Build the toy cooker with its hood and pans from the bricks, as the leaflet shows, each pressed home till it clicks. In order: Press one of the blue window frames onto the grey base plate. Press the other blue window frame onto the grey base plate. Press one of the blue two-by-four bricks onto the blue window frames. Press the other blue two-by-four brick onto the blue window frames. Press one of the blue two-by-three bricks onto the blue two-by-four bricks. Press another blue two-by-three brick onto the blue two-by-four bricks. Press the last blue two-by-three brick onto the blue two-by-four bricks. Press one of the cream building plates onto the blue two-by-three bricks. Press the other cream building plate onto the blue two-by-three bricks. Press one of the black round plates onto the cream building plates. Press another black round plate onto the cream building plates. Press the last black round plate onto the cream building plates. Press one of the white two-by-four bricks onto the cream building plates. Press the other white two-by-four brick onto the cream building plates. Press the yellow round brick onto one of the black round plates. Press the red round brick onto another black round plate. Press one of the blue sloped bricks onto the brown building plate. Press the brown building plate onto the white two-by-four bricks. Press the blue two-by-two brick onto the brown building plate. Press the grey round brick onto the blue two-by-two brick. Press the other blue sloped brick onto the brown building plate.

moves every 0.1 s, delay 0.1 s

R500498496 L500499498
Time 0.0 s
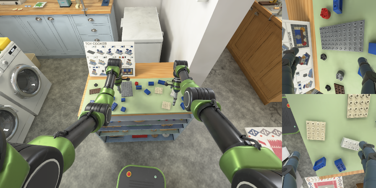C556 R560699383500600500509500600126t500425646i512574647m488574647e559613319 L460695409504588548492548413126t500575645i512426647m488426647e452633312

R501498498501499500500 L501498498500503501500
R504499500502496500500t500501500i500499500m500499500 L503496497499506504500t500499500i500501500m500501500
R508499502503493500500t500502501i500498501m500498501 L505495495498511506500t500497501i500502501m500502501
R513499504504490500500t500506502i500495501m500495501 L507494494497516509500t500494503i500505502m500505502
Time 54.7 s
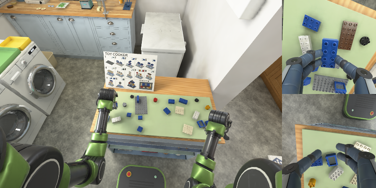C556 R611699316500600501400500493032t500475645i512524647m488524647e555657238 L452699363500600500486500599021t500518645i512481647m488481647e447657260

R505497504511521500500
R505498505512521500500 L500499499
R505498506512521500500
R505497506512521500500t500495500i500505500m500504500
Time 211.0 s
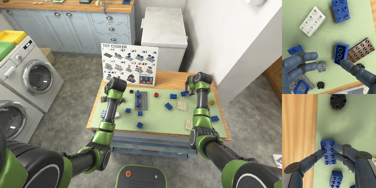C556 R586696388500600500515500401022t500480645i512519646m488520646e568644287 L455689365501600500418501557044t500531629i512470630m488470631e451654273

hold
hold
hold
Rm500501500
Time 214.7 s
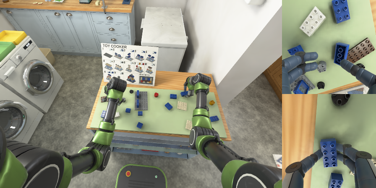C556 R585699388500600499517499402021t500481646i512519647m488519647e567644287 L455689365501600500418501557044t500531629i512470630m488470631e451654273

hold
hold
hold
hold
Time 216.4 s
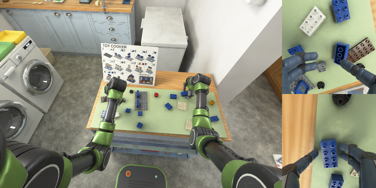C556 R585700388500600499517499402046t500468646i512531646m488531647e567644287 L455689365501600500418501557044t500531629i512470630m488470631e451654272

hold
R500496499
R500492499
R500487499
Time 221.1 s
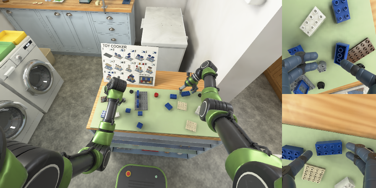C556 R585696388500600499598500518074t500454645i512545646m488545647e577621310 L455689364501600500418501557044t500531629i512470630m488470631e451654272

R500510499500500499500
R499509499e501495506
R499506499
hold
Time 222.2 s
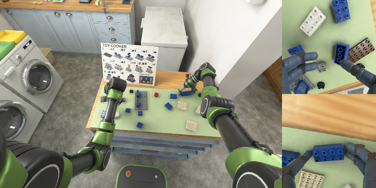C556 R585699388501600500598499519074t500454645i512545646m488545647e578619312 L455688364501600500418501557044t500531629i512470630m488470631e451654272

hold
R499498498
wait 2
Rt500504500i500495500m500496500
Rt500505500m500495500
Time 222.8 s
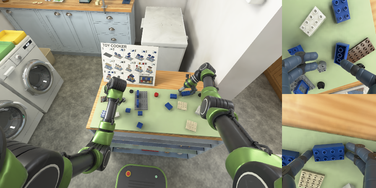C556 R585699388501600499598499518074t500454645i512545646m488545647e577619311 L455688364501600500418501557044t500531629i512470630m488470631e451654272

Rt500505500i500495500m500495500
Rt500505500i500495500m500495500
Rt500505500i500495500m500495500
Rt500505500i500495500m500495500
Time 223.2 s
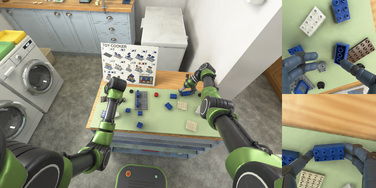C556 R585699388501600499598499518062t500460645i512539646m488539647e577619311 L455688364501600500418501557044t500531629i512470630m488470631e451654272

Rt500505500i500495500m500495500
Rt500505500i500495500m500495500
Rt500505500i500495500m500495500
Rt500501500i500495500m500495500
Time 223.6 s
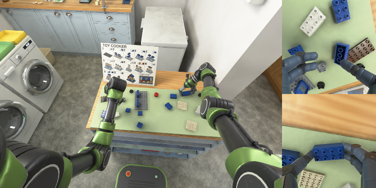C556 R585699388501600500598499518057t500462646i512537647m488537647e577619311 L455688365501600500418501557044t500531629i512470630m488470631e451654273

Rm500495500
Ri500495500m500494500
Rt500501500i500495500
R498500498t500501500i500495500m500494500
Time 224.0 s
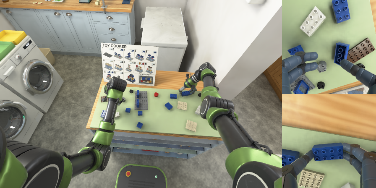C556 R585699388501600500598499518057t500461646i512535647m488535647e577619312 L455688365501600500418501557044t500531629i512470630m488470631e451654273

R498499498t500501500i500495500
R499497498t500501500i500494500m500494500
R499496498t500500499m500494500
R499496498i500494499m500493499
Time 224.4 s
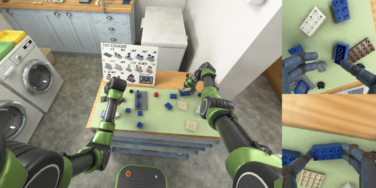C556 R585699388501600500598499518057t500458646i512533647m488532647e577620311 L455688365501600500418501557044t500531629i512470630m488470631e451654273

Rt500501500i500494499m500493499
Rt500501500m500493499
Rt500501500i500495500
Rt500501500i500495500m500494500
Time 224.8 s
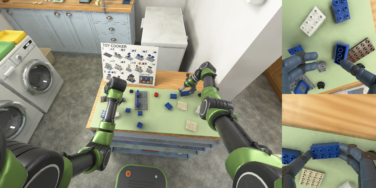C556 R585697388501600500598499518057t500455645i512529646m488528647e577620311 L455688365501600500418501557044t500531629i512470630m488470631e451654273

Rt500501500i500495500m500494500
Ri500494500
Rt500501501m500493500
Ri500494499m500493499
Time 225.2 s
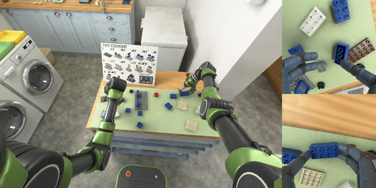C556 R585697388501600500598499518057t500452645i512527647m488526647e577620311 L455688365501600500418501557044t500531629i512470630m488470631e451654273

Rt500501500i500494499m500493499
Rt500500499i500494500m500492499
hold
Rt500501501i500494500
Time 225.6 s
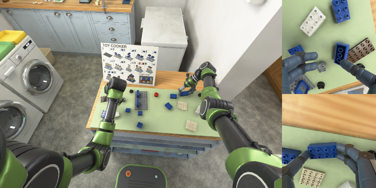C556 R585697388501600500598499518057t500448645i512523647m488521647e577620311 L455688365501600500418501557044t500531629i512470630m488470631e451654273

Rt500502501i500493499m500493499
Ri500493499
R499500498t500512500i500520499m500518499
R499499498
R500497499m500519499
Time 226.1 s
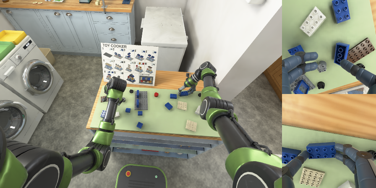C556 R585697388501600499598499519058t500448645i512524647m488523647e577620311 L455688365501600500418501557044t500531629i512470630m488470631e451654273

Rt500504500
R500495498t500495500i500508500m500510500
Rt500488500i500513500m500514500
R499496498m500511500
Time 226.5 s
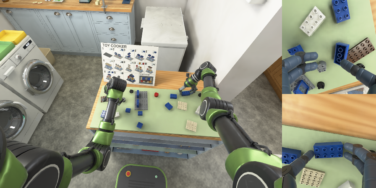C556 R585697388501600499598499518071t500455645i512544647m488544647e577621310 L455688364501600500418501557044t500531629i512470630m488470631e451654272

Rt500493500
hold
hold
hold
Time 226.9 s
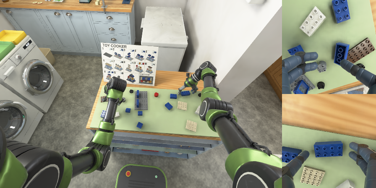C556 R585696388501600499598499518089t500446645i512553646m488552646e577621310 L455688364501600500418501557044t500531629i512470630m488470631e451654272

R500492499500504500500
R500486499500508500500
R500484499501514500500
R499485499501518500500
R500490498500521500500
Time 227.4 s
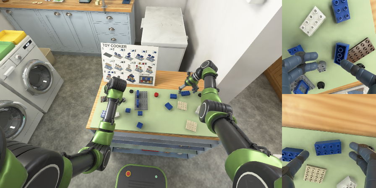C556 R585693388501600500599499511089t500446645i512553646m488552646e577624308 L455688364501600500418501557044t500531629i512470630m488470631e451654272

R501494498500523500500
R501497498500523500500
R501499498501523500500
R501499499501523500500
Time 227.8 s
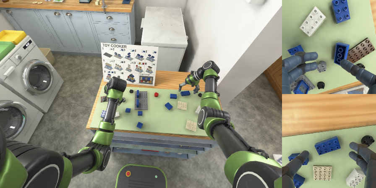C556 R585691388501600499598499482089t500446645i512553646m488552646e576631302 L455688364501600500418501557044t500531629i512470630m488470631e451654272

R501499499501523500500t500504500i500495500m500495500
R501499499500523500500t500512500i500488500m500488500
R501498499501523500500t500512500i500488500m500488500
R502499499501523500500t500512500i500488500m500488500
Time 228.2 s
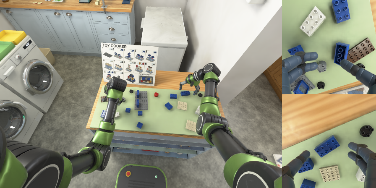C556 R586691388501600499590499456075t500453646i512546646m488545646e574635297 L455688365501600500418501557044t500531629i512470630m488470631e451654273

R502499500501522500500t500512500i500488500m500488500
R502499499500522500500t500501500i500499500m500499500
R501498500500523500500t500505500i500496500m500496500
R501499499500523500500t500505500i500495500m500495500
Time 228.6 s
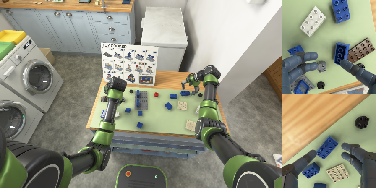C556 R586691388500600500578499437054t500464646i512535647m488535647e573637294 L455688365501600500418501557044t500531629i512470630m488470631e451654273

R500498499501523500500t500505500i500495500m500495500
R500499499501523500500t500501500i500499500m500499500
R499501499501523500500t500504499i500497499m500497499
R499503499501523500500t500501500i500498500m500498500
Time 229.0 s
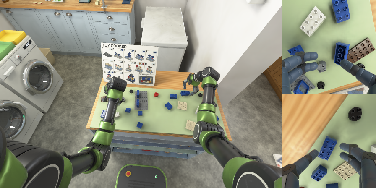C556 R587691388500600500555500417047t500467646i512532647m488532647e571641290 L455688365501600500418501557044t500531629i512470630m488470631e451654273

R499505499500522500500t500503500i500498500m500498500
R499506499500522500500t500499500
R500507499500522499500
R500507499500519499500t500499500
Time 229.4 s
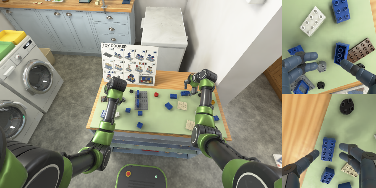C556 R587692388500600500532500405043t500469645i512530646m488530646e569643288 L455688365501600500418501557044t500531629i512470630m488470631e451654273

R499505499501515499500
R499502499501509500500
hold
hold
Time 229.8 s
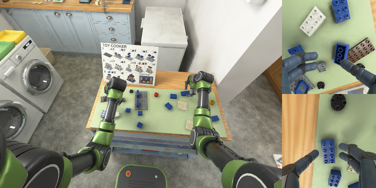C556 R586694388500600500516500401044t500469645i512530646m488530646e568644286 L455688365501600500418501557044t500531629i512470630m488470631e451654273

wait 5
R500500499
hold
hold
hold
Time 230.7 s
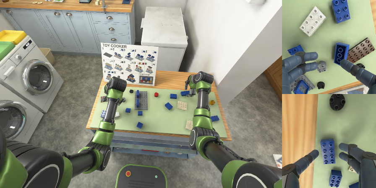C556 R587695388500600500515500401044t500469645i512530646m488530646e568644286 L455688365501600500418501557044t500531629i512470630m488470631e451654273

R500504500499500500500
R500508500
R500510500
R500510500
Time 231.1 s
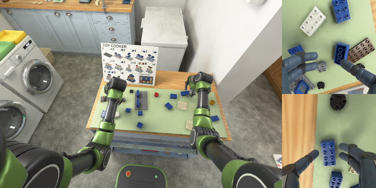C556 R587696388500600499515499401044t500469645i512530646m488530646e568643287 L455688365501600500418501557044t500531629i512470630m488470631e451654273

R500507500
R500505499
hold
hold
